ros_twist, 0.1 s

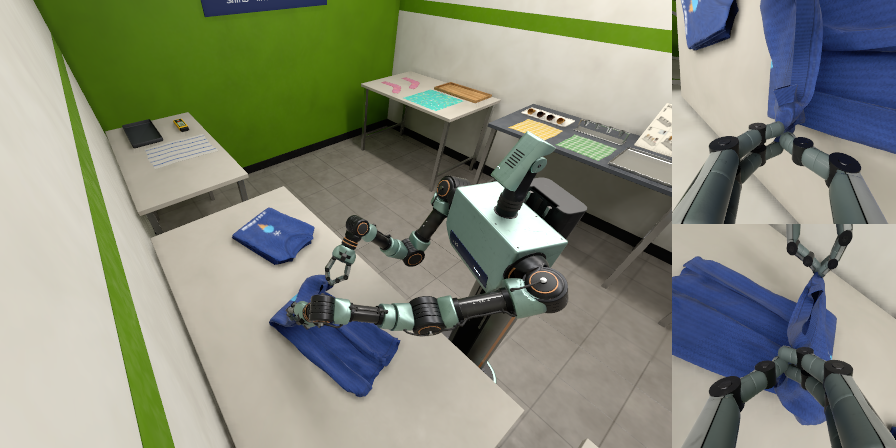R 579 -124 951, 53 43 -73, 82 -48 31, 0, tips 0 -4 143, 12 2 144, -12 8 147. L 735 -4 951, 32 -48 -82, -52 63 -57, 0, tips 0 4 141, 12 -8 145, -12 -7 145. Base. Camera 733 589 1895, -17 -73 -67, -97 24 0

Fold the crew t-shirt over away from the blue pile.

right_twist: {linear: {x: 0.007, y: -0.015, z: -0.006}, angular: {x: 0.00, y: 0.00, z: 0.00}}
right_gripper: {position: 0.000}
right_thumb: {thumb_x: 0.000, thumb_y: 0.000, thumb_z: 0.000}
right_index: {index_x: 0.000, index_y: 0.000, index_z: 0.000}
right_middle: {middle_x: 0.000, middle_y: 0.000, middle_z: 0.000}
left_twist: {linear: {x: 0.007, y: -0.012, z: -0.005}, angular: {x: 0.02, y: 0.01, z: 0.00}}
left_gripper: {position: 0.000}
left_thumb: {thumb_x: 0.000, thumb_y: 0.000, thumb_z: 0.000}
left_index: {index_x: 0.000, index_y: 0.000, index_z: 0.000}
left_middle: {middle_x: 0.000, middle_y: 0.000, middle_z: 0.000}
cmd_vel: {linear: {x: -0.048, y: 0.057}, angular: {z: 0.03}}
